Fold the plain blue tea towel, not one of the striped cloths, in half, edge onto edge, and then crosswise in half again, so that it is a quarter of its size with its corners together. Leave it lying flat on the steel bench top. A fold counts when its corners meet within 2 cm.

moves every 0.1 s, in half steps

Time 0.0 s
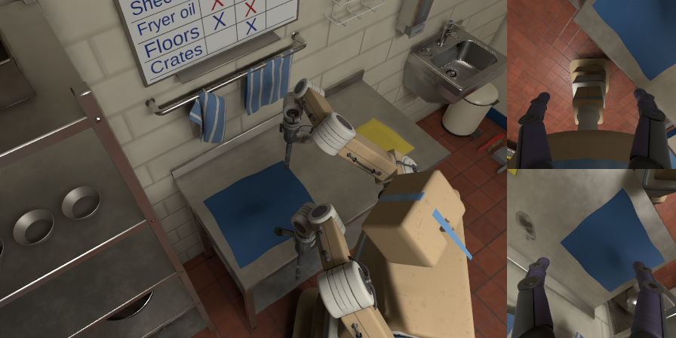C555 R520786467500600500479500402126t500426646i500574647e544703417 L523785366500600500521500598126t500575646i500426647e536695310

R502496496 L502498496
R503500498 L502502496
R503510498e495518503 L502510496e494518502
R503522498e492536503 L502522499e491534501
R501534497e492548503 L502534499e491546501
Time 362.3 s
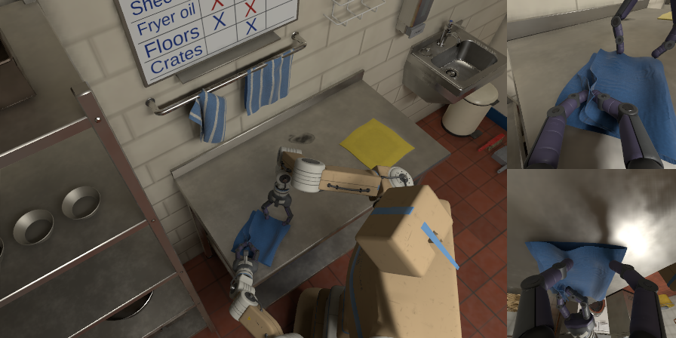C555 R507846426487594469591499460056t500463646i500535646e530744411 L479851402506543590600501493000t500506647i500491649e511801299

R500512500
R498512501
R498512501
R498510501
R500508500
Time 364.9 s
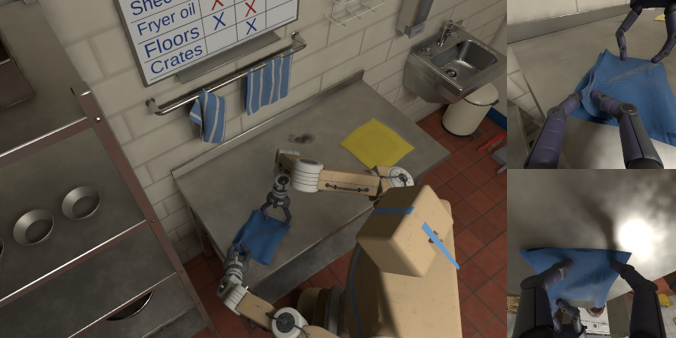C555 R506850427488594468591498460056t500463646i500536647e529747413 L472848400511543589599500487000t500506647i500491649e513791313

Ri500498501
hold
hold
Rt500500499
L505500497
L504504495
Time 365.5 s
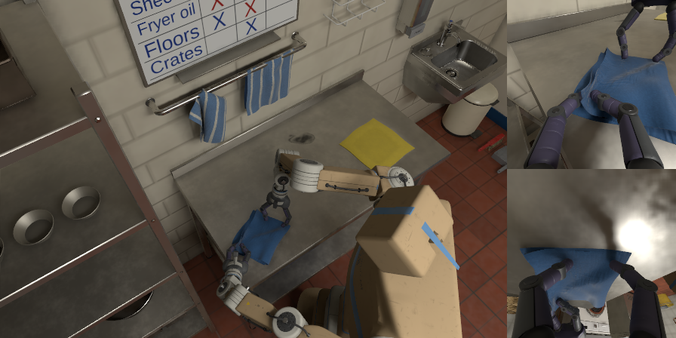C555 R506850427488594468591498460056t500463645i500536647e529747413 L471849400511543589599500488000t500506647i500491649e513792313

R503502498 L504508495
R503494498502500503500t500500501 L503508498
R502484499503494505500 L506504498
R497474499505480504500
R494466499508470504500i500501500
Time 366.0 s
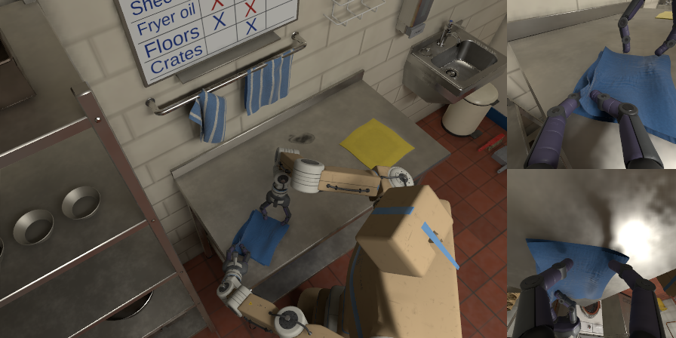C555 R505846427489595469595501468055t500463646i500534648e529745412 L471851400511543589599500488000t500506646i500491649e515794314

R489462498509464503500i500501499 L507500496
R484466498509462503500
R478470500509462503500i500501499e506486501
R474476501509464503500
R471480500509466503500i500501500
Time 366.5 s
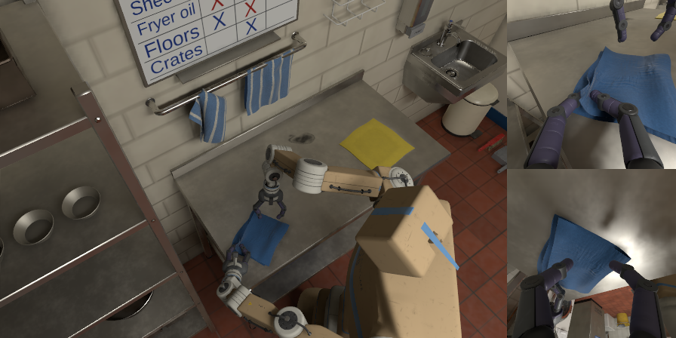C555 R499839427496597475600505502056t500463646i500535646e531741409 L471851400511543590599500488000t500506646i500491649e515794314

R468484499508464504500
R467490500508464504500
R465494502509464503500
R467496500509464503500
R467498500508464504500
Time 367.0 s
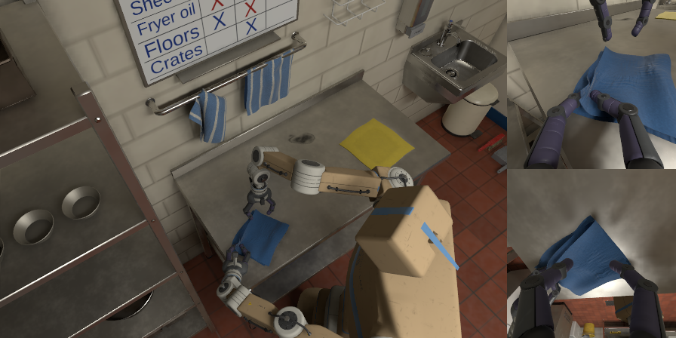C555 R490837428500598482593506535056t500463646i500536647e530744410 L471851400511543590599500488000t500506646i500491649e514794314

R467500500508464504500
R467502500509464503500
R468504499509464503500
R469504501508464504500
R474506501508464504500
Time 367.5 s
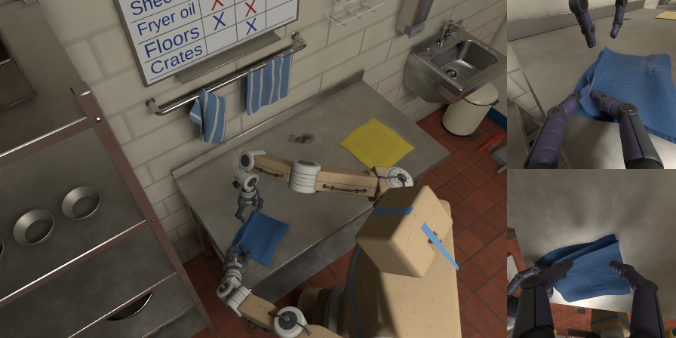C555 R481839429502599490576505564056t500463646i500536647e528751415 L471851400511543590599500488000t500506646i500491649e514794314

R478506500509464503500
R482506498511464505500
R487506499509464506500
R492506498508464504500
R496506498507470503500
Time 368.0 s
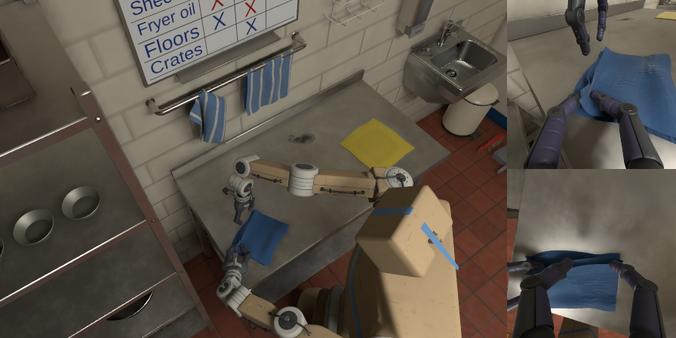C555 R476841429501600499551501586056t500463646i500536647e527756416 L471851400511543590599500488000t500506646i500491649e514794314

R501502497504484502500
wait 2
R506498498500500500500
hold
R504498495t500510500i500491500
R497498485501500502500t500512500i500488500
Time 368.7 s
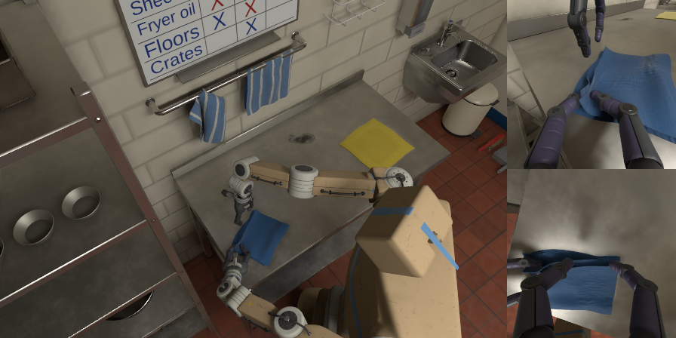C555 R476842429501600500547500588052t500466646i500534647e527757414 L471851400511543590599500488000t500506646i500491649e514794314

R493500476t500511500i500488500
R491502468t500506498i500490498
R490504463t500503500i500498500
R490508463t500507499i500492498
R490512466t500500501i500501501
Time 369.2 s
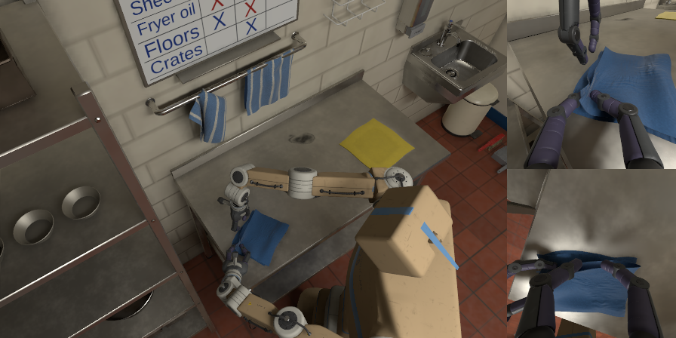C555 R472843421500600500547500588027t500479646i500521646e527760415 L471851400511543590599500488000t500506646i500491649e515794314

R492514474i500501501
R496512479
R501510487
R503506493
R505504497
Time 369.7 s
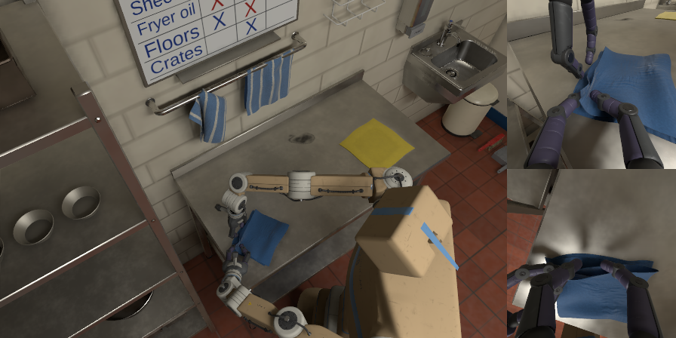C555 R470847417500600500547500588028t500477646i500522647e527765416 L471851400511543590599500488000t500506646i500491649e514794314

hold
hold
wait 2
R507498500
R510498501
hold
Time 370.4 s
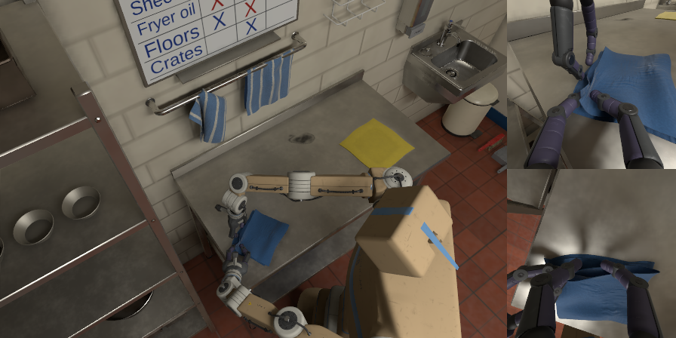C555 R470848417500600500547500588029t500477646i500522647e527765416 L471851400511543590599500488000t500506646i500491649e514794314

hold
hold
R506502498
R505508497
R505512497
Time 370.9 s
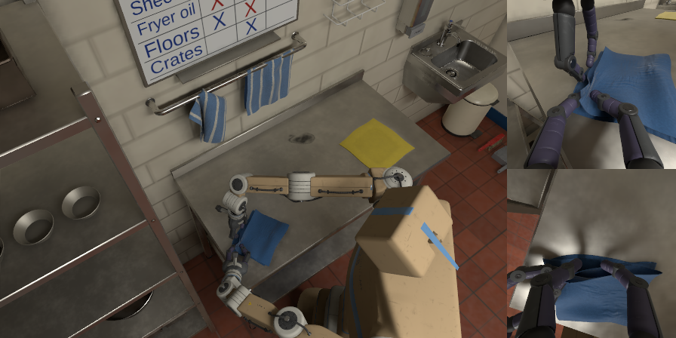C555 R470849416500600500547500588029t500477646i500522647e527766416 L471851400511543590599500488000t500506646i500491649e514794314

R506510498
R507506500
R506504498
R506504498 L507498496e496502491
Ri500501500 L507492496e488498482
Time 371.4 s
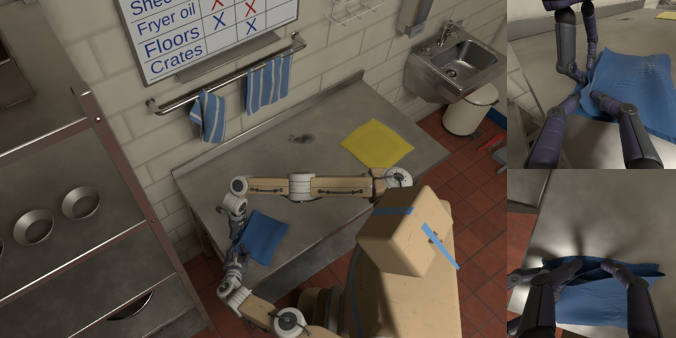C555 R470850417500600500547500588028t500477646i500522646e527767416 L471851400511543589599500488000t500506646i500491649e514794313

L507488496e484492479
R507504500 L505486497e486494483
R507504500t500499500 L502486499500498500500
L502486499500496500500
L500490500500494500500
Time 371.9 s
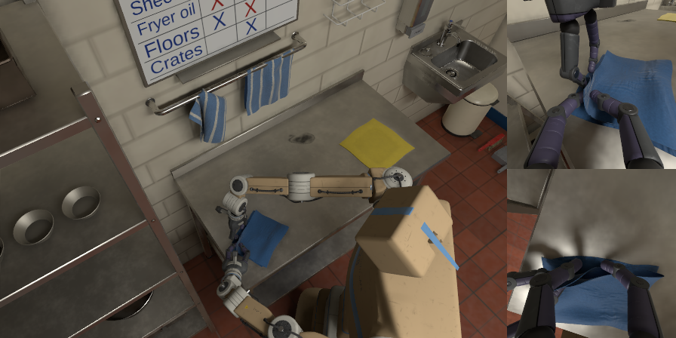C555 R470850417500600500547500588028t500477646i500522646e527767416 L470848400509544590600500490000t500506646i500491649e510792308

L499494498500494500500
L497496499500494500500
R507504500500498500500i500502501 L497496499500494500500
Rt500498501 L500496500500496500500
R507504500500500500500 L500498500500496500500
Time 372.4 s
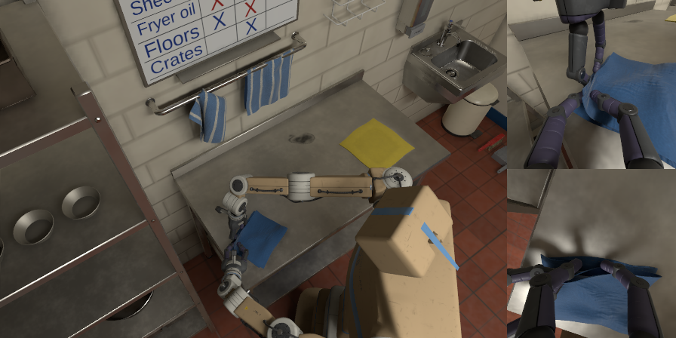C555 R470850417500600500546500589028t500477646i500522646e527767417 L468848401505544590600500495000t500506646i500491649e510793307

Ri500502502
L502498499
L503498498501498502500
hold
R508504497i500504502
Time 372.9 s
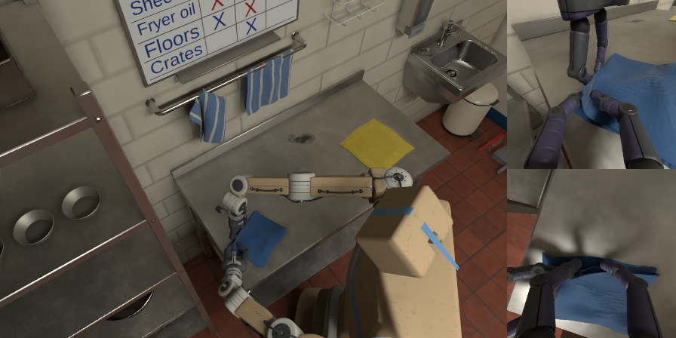C555 R470850417500600500547500588028t500477646i500521647e527767417 L468849401503543590600500496000t500506646i500491649e510793307

hold
hold
R509500499i500504501
R509494499
R504484499
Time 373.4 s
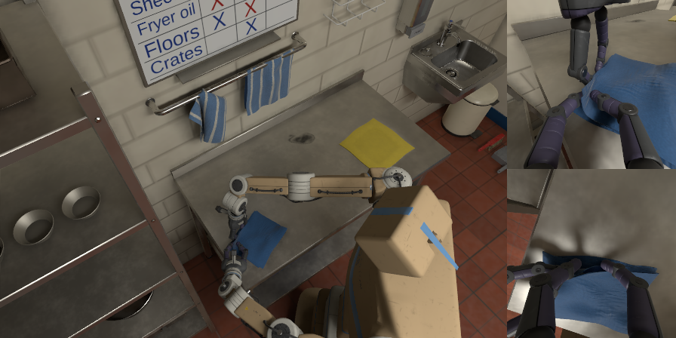C555 R470850417500600500547500589031t500476646i500523647e527767416 L468849401503543590600500496000t500506646i500491649e510793306

R503474501i500504501 L505494497
R502464503t500501500i500500499
R503460505i500498499
R506472501
hold
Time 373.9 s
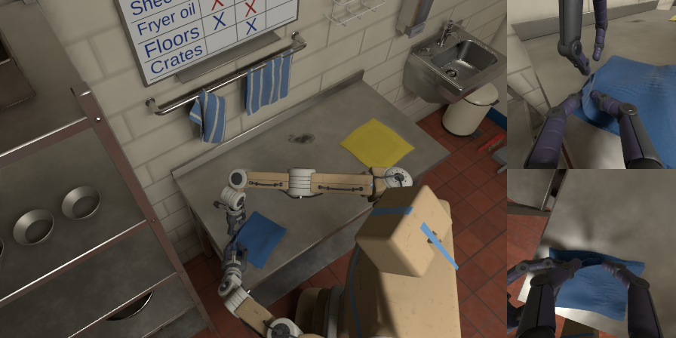C555 R469843418500600500546500589031t500477646i500524647e527763418 L468849401503543590600500496000t500506646i500491649e510793306

Ri500499500
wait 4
R508498497
hold
hold
hold
R514494510497508499500t500489500i500511500
R520490523494518499500t500477500i500523500
R525488531492524498500t500467500i500533500
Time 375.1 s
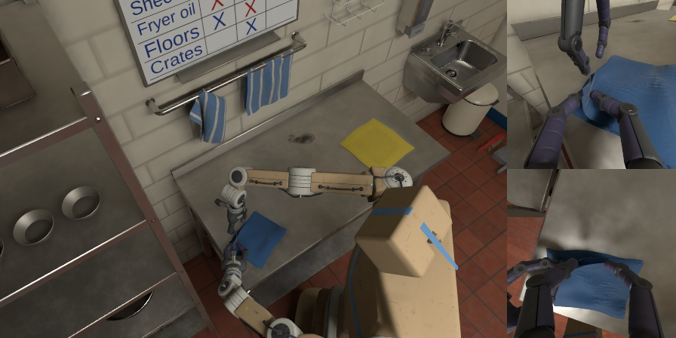C555 R470842420500600498552502586050t500466647i500532647e527761418 L468849401503543590600500496000t500506646i500491649e510793306

R529486533489524498500t500476499
R531488532489526498500t500487499i500515499
R531488532489526498500
R533488531488528496500
R533488531488530496500
